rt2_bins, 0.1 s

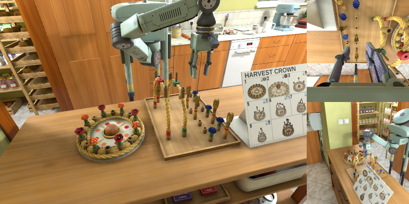R 672 114 258, 0 -1 -100, 0 -100 1, 44. Base. Camera 1245 -202 522, -82 17 -54, 23 97 -4

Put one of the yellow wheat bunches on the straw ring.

0 127 130 114 128 128 128 161 128 128 128
